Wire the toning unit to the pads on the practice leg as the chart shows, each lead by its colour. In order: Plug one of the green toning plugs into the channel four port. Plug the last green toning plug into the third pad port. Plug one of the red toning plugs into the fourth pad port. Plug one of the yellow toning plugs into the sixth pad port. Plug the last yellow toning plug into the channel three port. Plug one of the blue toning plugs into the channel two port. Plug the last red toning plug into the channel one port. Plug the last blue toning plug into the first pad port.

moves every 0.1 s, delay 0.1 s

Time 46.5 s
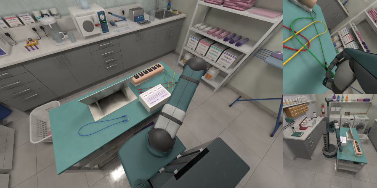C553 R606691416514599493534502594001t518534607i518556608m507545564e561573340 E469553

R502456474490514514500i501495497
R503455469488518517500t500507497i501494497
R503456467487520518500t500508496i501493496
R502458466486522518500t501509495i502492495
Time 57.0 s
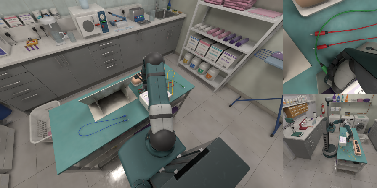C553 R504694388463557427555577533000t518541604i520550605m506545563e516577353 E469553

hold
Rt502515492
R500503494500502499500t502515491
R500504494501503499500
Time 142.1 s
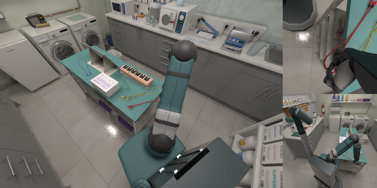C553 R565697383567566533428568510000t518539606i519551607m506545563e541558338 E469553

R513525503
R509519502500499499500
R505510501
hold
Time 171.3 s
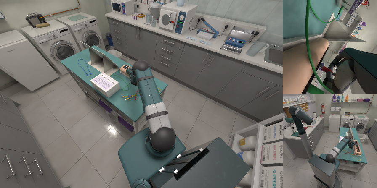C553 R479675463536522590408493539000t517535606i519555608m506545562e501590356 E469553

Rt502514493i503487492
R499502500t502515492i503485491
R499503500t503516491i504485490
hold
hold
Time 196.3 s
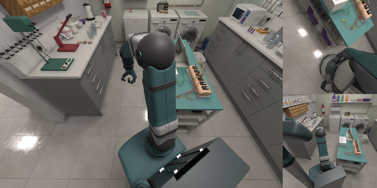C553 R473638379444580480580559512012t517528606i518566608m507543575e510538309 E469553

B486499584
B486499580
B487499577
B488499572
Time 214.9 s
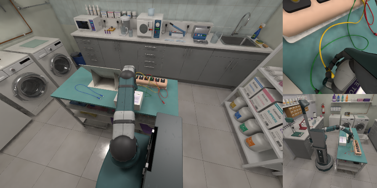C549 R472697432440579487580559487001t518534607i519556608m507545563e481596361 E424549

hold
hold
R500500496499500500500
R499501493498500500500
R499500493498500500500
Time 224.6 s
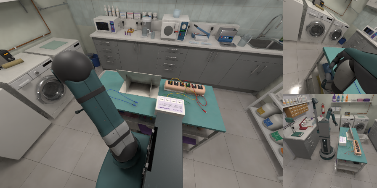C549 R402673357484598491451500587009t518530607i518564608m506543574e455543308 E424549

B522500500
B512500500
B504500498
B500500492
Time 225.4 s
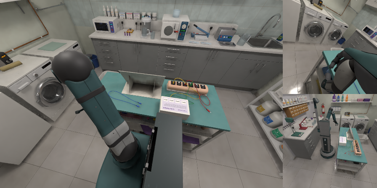C549 R401672357484598491451500587009t518530607i518564608m506543574e455543309 E424549

R501500501 B500500449
B500500442
B500500435
B500500429
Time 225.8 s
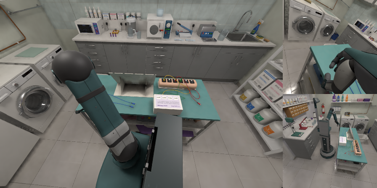C549 R401672357484598491451500587009t518530607i518564608m506543574e456543310 E424549

B500500424
B500500420
B500500416
B500500414
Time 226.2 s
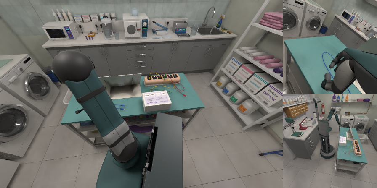C549 R401672357484598491451500587009t518530607i518564608m506543574e455543309 E424549

B500500413
B500500413
B500500413
B499500415
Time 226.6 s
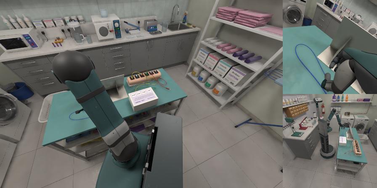C549 R401672357484598491451500587009t518530607i518564608m506543574e455543309 E424549

B499500417
B500500421
B501500425
B500500431
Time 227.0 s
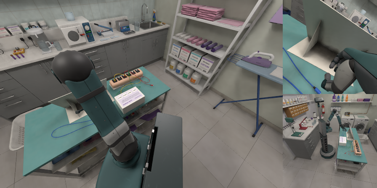C549 R401672357484598491451500587009t518530607i518564608m506543574e455543309 E424549

B500500437
B500500444
B500500451
B500500459
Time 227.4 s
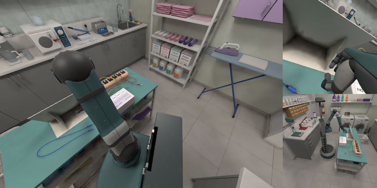C549 R401672357484598491451500587009t518530607i518564608m506543574e455543309 E424549

R500500500 B500500467
B500500476
B500500485
R500500499
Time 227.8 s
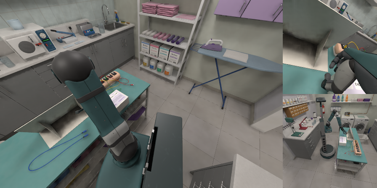C549 R401672357484598491451500587009t518530607i518564608m506543574e455543309 E424549

hold
hold
hold
E503500
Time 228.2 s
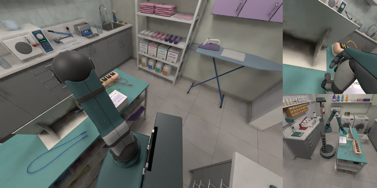C549 R401672357484598491451500587009t518530607i518564608m506543574e454543309 E424549

E522501
E552502
E585504
E605505
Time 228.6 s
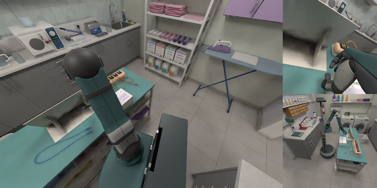C549 R431672376482598495471500596009t518530607i518564608m506543574e473543317 E437549

E604506
E581505
hold
hold
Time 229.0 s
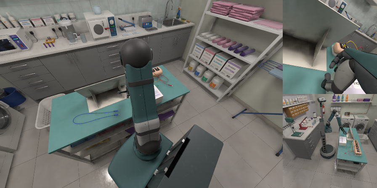C550 R480672390482598501502500600009t518530607i518564608m506543574e501543322 E455550

hold
hold
hold
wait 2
R487507490500496500500t499497500i499503500
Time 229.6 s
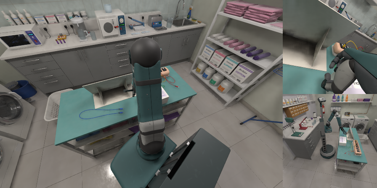C550 R484672391482598501505500600009t518530607i518564608m506543574e504543322 E456550

R473515478500491500500
R461522469500487499500i500502500
R456526466500485499500
R459533468500486499500
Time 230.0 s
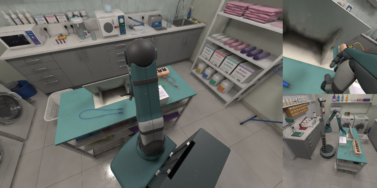C550 R471680380483599499489500599013t517527607i517567608m506543574e496546325 E456550

R465538474500488500500
R476538483499493500500
R487532491
R495519496500499501500
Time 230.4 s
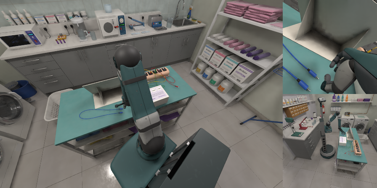C550 R462693373484599496478500598013t517527607i518567608m506543574e486556335 E456550

hold
R499501499
hold
R499501500
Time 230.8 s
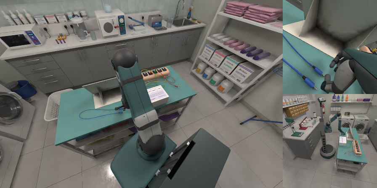C550 R461696372483599496477500597013t517527607i518567608m506543574e485558336 E456550

R494503501500498500500
R488506501500497500500
R483509501500496500500
R482511500500495500500
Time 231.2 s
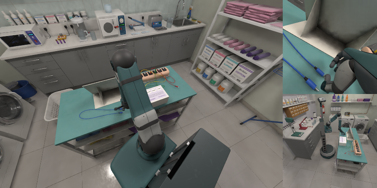C550 R457699372484599496474500597013t517527607i518567608m506543574e482560337 E456550

R486512500
R491513500500498500500
R495511500
R498509500
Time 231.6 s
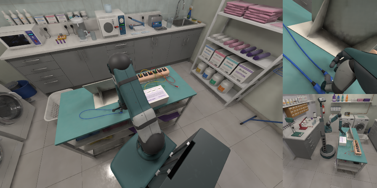C550 R452704372484599495470500595013t517527607i518567608m506543574e478565339 E456550

R499505501500500500500
R498502503
R497501505
R498501505
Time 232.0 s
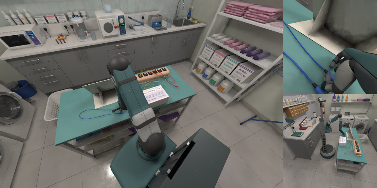C550 R452705373484599495470500595013t517527607i518567608m506543574e477566340 E456550

R499503503
R500504502
hold
R501502500
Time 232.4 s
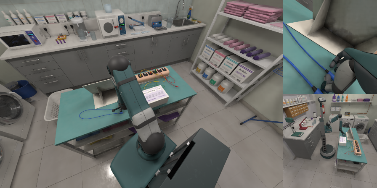C550 R451706375484599495470500595013t517527606i518567608m506543574e477567341 E456550

hold
hold
R501500500
R503499500500501500500
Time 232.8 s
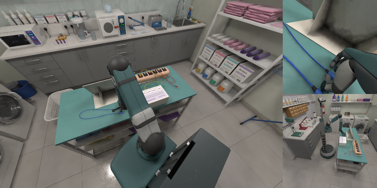C550 R451706375484599495470500595013t517527606i518567608m506543574e477567341 E456550

hold
hold
hold
hold
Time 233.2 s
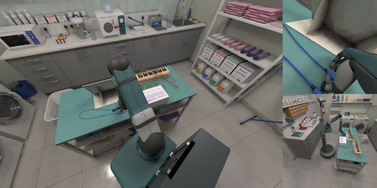C550 R452706375484599495471500596013t517527607i518567608m506543574e478567341 E456550

Rt500505500i500495500
R499501500
Ri500495500
Ri501495500
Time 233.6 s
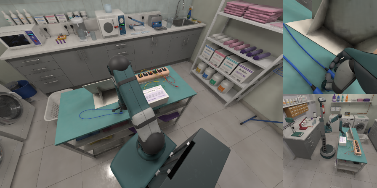C550 R452706375484599495471500596007t517531606i518562608m506543574e477567341 E456550

Rt501502500i501495500
Ri501495500
Rt500503500i500495500
Rt500500499i500499499
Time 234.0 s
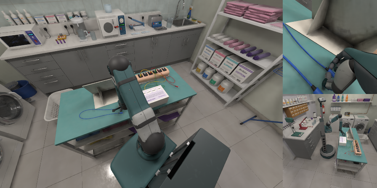C550 R452706375484599495471500596002t518533607i519557608m506543574e477567341 E456550

R500501500500499499500t500503498i500497498m500500498
R500500500502492495500t501506497i501494496m500500497
R499499500504485490500t501507497i501493496m500500497
R499499500506481487500t501508497i502492496m500500497
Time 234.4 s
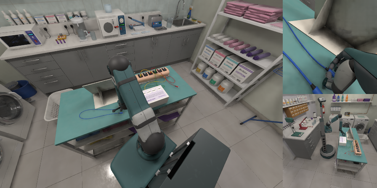C550 R452706375494600497458500591000t518534606i519556607m506543571e477567341 E456550

R499500501507479487500m500500497
R499500501508479488500m500500497
R499500500508480489500m500500497
R499500499509480489500
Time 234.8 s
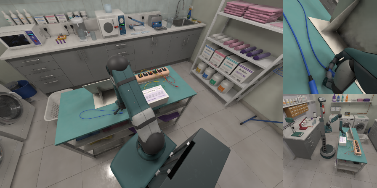C550 R452706375510599510434500575000t518535606i520556607m506544567e476566340 E456550

R499500499510481490500m500500497
R499501499511482491500
R499501499510483492500
R499501499507489494500t501508496m500501498
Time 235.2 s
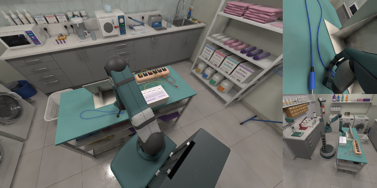C550 R452705376518595526418500558000t518535606i520556607m506544565e475567339 E456550

R500501500
hold
hold
hold
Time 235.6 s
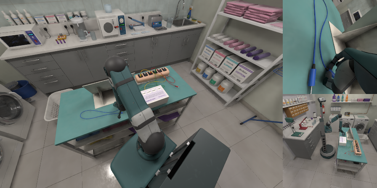C550 R452705376519594529416500554000t518535606i520556607m506545563e474567339 E456550

hold
R500499500
R500497500
R500492500t501506497i500494497
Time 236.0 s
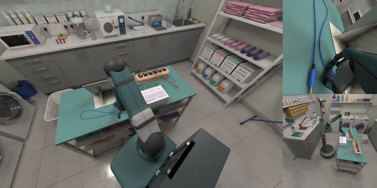C550 R452705376519594529416500554000t518535606i520556607m506545563e474567339 E456550

R501488500t501503499i499496499m500501499
R501483500t501502499m500501500
R501481501i500497498m500500501
R500487501i501496498
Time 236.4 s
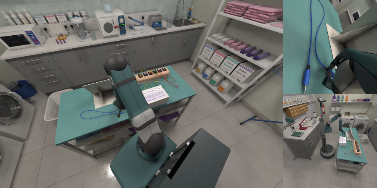C550 R452699376519594529416500555001t518534606i518556608m506545563e477561335 E456550

hold
R500500500
hold
R502498501499501500500t500503499m500500501
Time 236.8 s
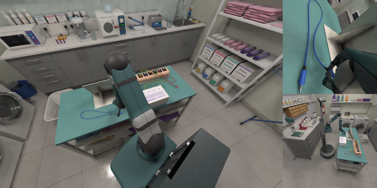C550 R452697376519594529416500555001t518534606i519556608m506545564e478560334 E456550

R508490504497506501500t500505498i501494497
R516480507494511503500m500500499
R524471509492516504500t500506498i501493497
R530466512490519504500i501493496
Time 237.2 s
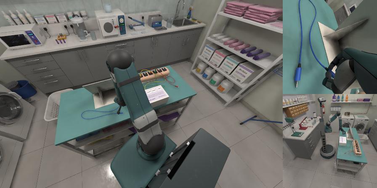C550 R459689378519597517427502568001t518534606i519556608m506545563e484553331 E456550

R532465517489523505500t501508496i502492495
R533467521488525505500t501510495i502491494
R532471525487526505500i502490494
R532476527487526505500t501512494i501489493
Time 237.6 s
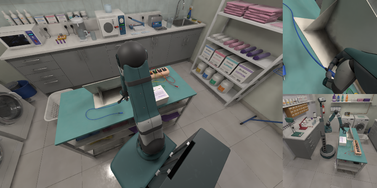C550 R470677385514599497451510586000t518535606i521555608m506545563e495545323 E456550

R532482528488526505500t502513494i501488492
R533487529488527505500
R534492529488527505500i500488492
R534494529489527505500
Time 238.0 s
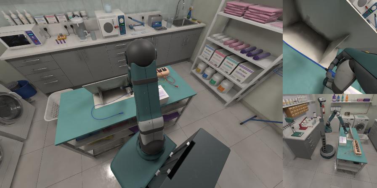C550 R484671396499597474489525596000t517535606i519555608m506545563e502545326 E456550

R533495529489527505500
R531494529489526504500
R531498529489526504500
R531502530488527504500
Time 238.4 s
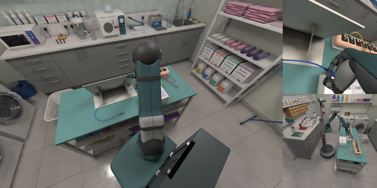C550 R494669406483592464519539590000t517535606i519555608m506545563e507550333 E456550

R530506532488527503500
R528510534488526503500
R527514535488526502500
R527517536487526501500
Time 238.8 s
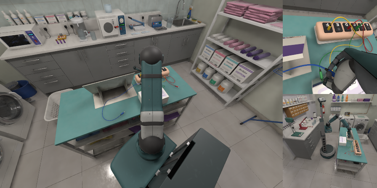C550 R506673422462582458551557565000t517535606i519555608m506545563e512563347 E456550

R527522538487526501500
R526526538487525500500
R523532532489521499500
R519536522491517499500
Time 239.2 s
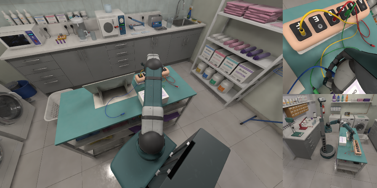C550 R516685435448575458567566534000t518535606i519555608m506545563e518588361 E456550

R516537507494512499500
R513534494497507499500
R511523486500504500500
R509512485501503500500
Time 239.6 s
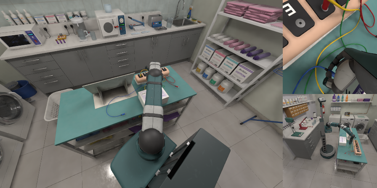C550 R520696433444573460570567524000t518535606i519555608m506545563e521600364 E456550

R505504490
hold
hold
hold
